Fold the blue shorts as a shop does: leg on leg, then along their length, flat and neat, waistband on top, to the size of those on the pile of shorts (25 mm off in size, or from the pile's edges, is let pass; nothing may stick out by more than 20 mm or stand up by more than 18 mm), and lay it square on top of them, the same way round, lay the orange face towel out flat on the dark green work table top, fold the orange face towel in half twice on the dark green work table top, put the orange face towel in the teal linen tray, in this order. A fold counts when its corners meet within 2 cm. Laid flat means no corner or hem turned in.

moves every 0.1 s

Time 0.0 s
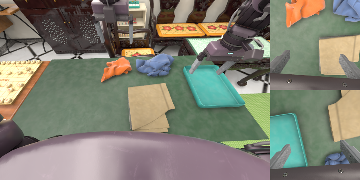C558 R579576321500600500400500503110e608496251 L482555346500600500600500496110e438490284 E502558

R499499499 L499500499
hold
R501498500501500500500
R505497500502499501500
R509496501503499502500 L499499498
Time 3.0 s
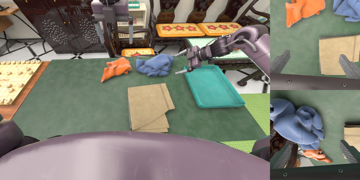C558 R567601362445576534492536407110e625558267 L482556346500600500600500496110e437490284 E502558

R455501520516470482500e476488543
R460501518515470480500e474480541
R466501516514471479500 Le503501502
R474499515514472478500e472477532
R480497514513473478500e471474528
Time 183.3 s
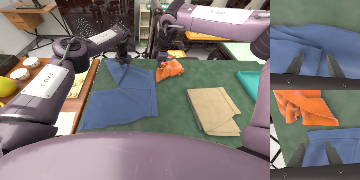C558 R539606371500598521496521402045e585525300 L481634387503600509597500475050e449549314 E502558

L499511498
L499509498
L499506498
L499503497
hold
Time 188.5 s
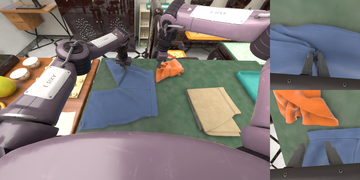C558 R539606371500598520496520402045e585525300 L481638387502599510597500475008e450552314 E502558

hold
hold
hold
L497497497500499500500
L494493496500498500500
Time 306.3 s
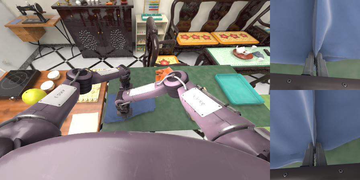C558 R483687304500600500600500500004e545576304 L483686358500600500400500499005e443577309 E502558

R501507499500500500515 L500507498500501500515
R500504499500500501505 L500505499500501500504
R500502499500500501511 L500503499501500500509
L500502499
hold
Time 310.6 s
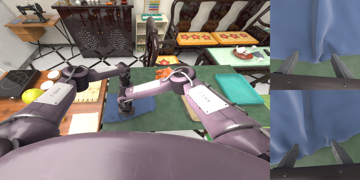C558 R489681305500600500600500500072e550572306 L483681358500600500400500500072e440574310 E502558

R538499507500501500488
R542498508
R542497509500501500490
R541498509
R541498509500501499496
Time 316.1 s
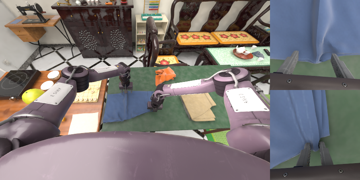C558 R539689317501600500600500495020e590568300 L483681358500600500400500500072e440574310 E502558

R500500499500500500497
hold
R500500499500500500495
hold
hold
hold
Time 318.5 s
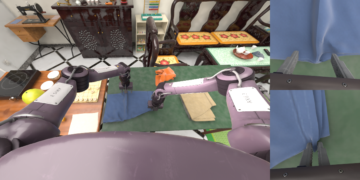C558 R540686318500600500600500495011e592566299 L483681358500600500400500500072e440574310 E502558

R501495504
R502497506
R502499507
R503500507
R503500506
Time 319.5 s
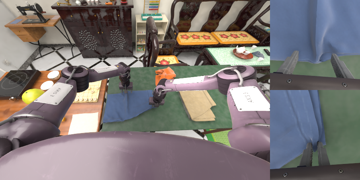C558 R542685325500600500600500495011e592565300 L483681358500600500400500500072e440574309 E502558

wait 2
R500500499
R501501500
R501501500
R502501499
R502501499
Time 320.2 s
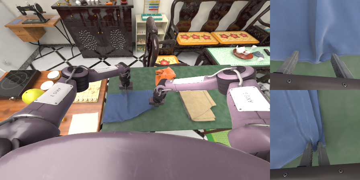C558 R543686325500600500600500495011e592565300 L483681358500600500400500500072e440574309 E502558

R502501499
hold
R500500499500500499507
hold
R499499499500500500500
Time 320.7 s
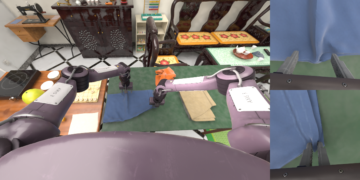C558 R543686325501600500600499495011e591565300 L483681358500600500400500500072e440574309 E502558

hold
R500499499
hold
R500499499500500500509
hold
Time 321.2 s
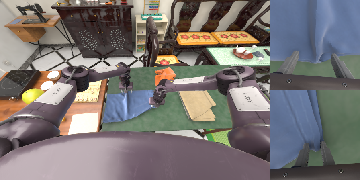C558 R543686325500600500600500495025e592565300 L483681358500600500400500500072e440574309 E502558

R499499499500500500509
hold
hold
hold
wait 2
R500495499500500500505
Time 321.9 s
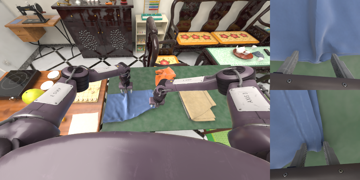C558 R543686325500600500600500495036e592565300 L483681358500600500400500500072e440574309 E502558

R499490499500500500514
R497485499
R492484498501500500518
R481487494
R469493489500499500504
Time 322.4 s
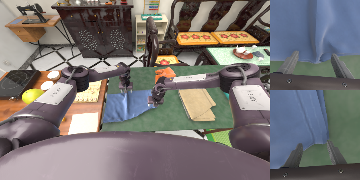C558 R537679323500600501600500496057e592562300 L482681358500600500400500500072e439574310 E502558

R462496487
R460498486500499499503
R460498485
R460498486500499500504
R461498487
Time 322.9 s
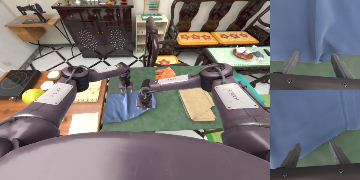C558 R516678316501600500600499497064e578567305 L483681358500600500400500500072e440574309 E502558

R462498487500499500503e468505506
R462498486
R461498485500499500503
R461499485
R463499486500499500500
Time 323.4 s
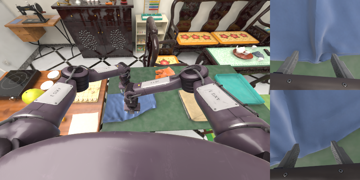C558 R495678309501600500600499499070e560571307 L483681358500600500400500500072e440574310 E502558

R470499489
R479498493
R489499496
R497499498500499501505
hold
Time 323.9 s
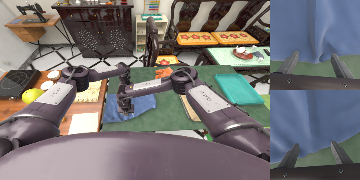C558 R487677307500600500600500500070e551572306 L483681358500600500400500500072e440574310 E502558

hold
hold
R500500499500500500497
hold
R501499498
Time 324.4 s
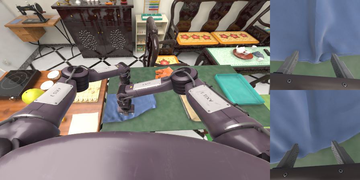C558 R487677307500600500600500500072e551572306 L483681358500600500400500500072e440574310 E502558

hold
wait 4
R501500500
hold
hold
R501499498
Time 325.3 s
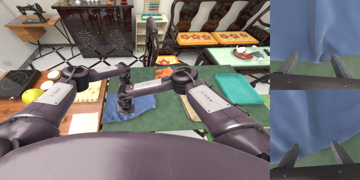C558 R487677307500600500600500500072e551572306 L483681358500600500400500500072e440574310 E502558

hold
R499501499
R497505499
R494510497
R490514496
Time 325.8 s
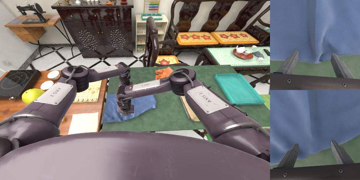C558 R485680306500600500600500500072e549574305 L483681358500600500400500500072e440574310 E502558

R490515497
R494512497
R498509498501499500500
R500508499
R500507500
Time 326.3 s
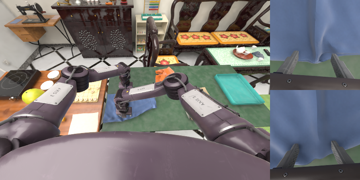C558 R482687305501600500600499501072e545578303 L483681358500600500400500500072e440574310 E502558

R500507500
R501506499
R501504499
R502504499
hold
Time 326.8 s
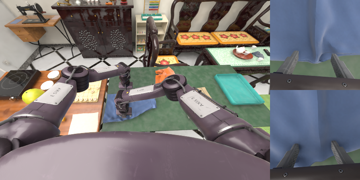C558 R482689306500600500600500501072e544579302 L483681358500600500400500500072e440574310 E502558

R502503499500501500495
hold
hold
hold
hold
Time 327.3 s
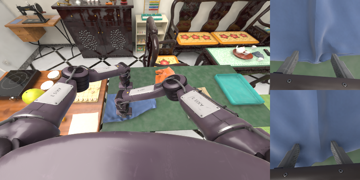C558 R482689306500600500600500501068e544579303 L483681358500600500400500500072e440574310 E502558

hold
R501503499500500499496
hold
hold
hold
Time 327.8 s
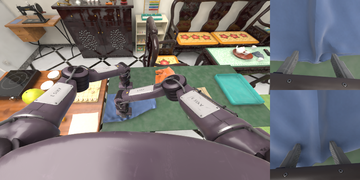C558 R482689306500600500600500501064e544579302 L483681358500600500400500500072e440574310 E502558

R502503499500500500495
hold
hold
hold
R503503499500500499495
hold
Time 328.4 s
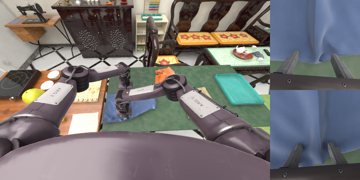C558 R482689306500600501600500501056e544579302 L483681358500600500400500500072e440574310 E502558

hold
hold
R502503499500500500496
hold
hold
hold
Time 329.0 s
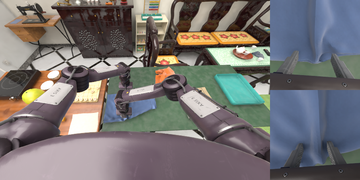C558 R482689306500600501600500501053e544579302 L483681358500600500400500500072e440574310 E502558

R502503499500500499494
hold
hold
hold
R503503499500501500496
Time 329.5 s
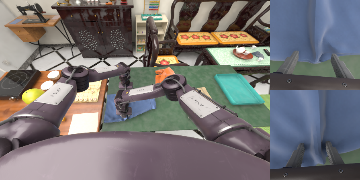C558 R482689306500600501600500501047e544579302 L483681358500600500400500500072e440574310 E502558

hold
hold
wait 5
R502503499499500500493
hold
R502503498500500499500
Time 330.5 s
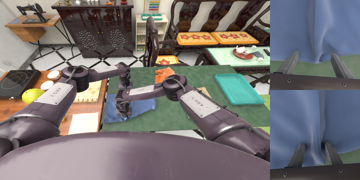C558 R482689306500600500600500501044e544579302 L483681358500600500400500500072e440574310 E502558

R502504498500500499504
hold
hold
hold
hold
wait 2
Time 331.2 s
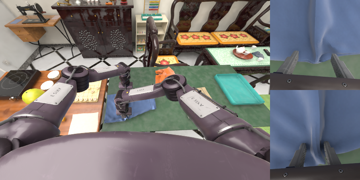C558 R482689306500600500600500501039e544579302 L483681358500600500400500500072e440574310 E502558

R503503499500500500492
hold
R502504499500500500504
hold
hold
hold
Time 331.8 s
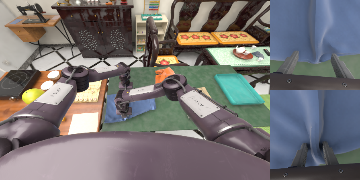C558 R482689306500600500600500501033e544579303 L483681358500600500400500500072e440574310 E502558

R502503498500500499493
hold
hold
R502504498500501500504
hold
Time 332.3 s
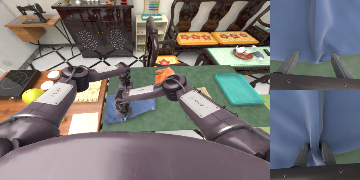C558 R482689306500600501600500501028e544579302 L483681358500600500400500500072e440574310 E502558

R503503499499500500514
R502504499499500500493
hold
hold
hold
hold
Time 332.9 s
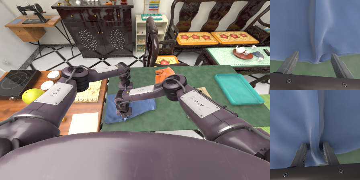C558 R482689306500600500600500501029e544580303 L483681358500600500400500500072e440574310 E502558

hold
hold
hold
R502503499500500499493
hold
R502504498500500500500
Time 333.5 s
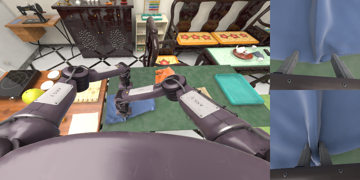C558 R482689306501600500600499501017e544579302 L483681358500600500400500500072e440574310 E502558

hold
R502504498500500500493
hold
hold
L500499499
R502504499499500500494
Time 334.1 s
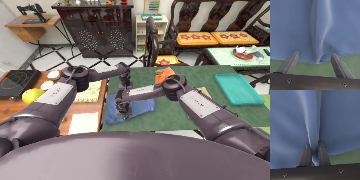C558 R482689306500600501600500501013e544579302 L483681358500600500400500500072e440574310 E502558

hold
hold
hold
R502504498500500500495
hold
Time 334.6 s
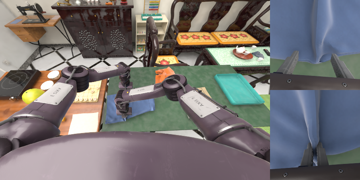C558 R482689306500600500600500501008e544579303 L483681358500600500400500500072e440574310 E502558

hold
hold
L499502496
L498505494501499500500
L498508493
L498508493500499500500
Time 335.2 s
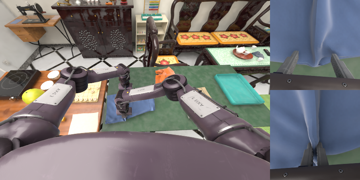C558 R482689306500600500600500501008e544579303 L482683356500600501400500499072e438575309 E502558

L499508494
L500507497
L501507499
L501506500
L500506499
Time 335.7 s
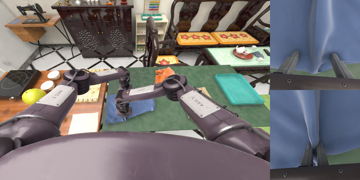C558 R482689306500600500600500501008e544579303 L482687355500600500400500499072e440578309 E502558

L500506498
L500505498
L500504499
hold
L500504498500500500494
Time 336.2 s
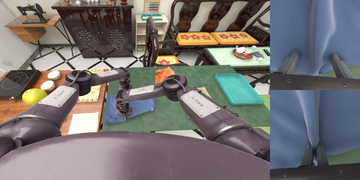C558 R482689306500600501600500501008e544580303 L482689356500600500400500499072e441579309 E502558

hold
L500504498500500500494
hold
L499504498500500501494
hold
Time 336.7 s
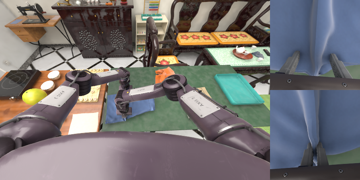C558 R482689307500600501600500501008e544580303 L482689356500600500400500499067e441579309 E502558

L499504498500500500500
hold
hold
hold
L499504498500500500494
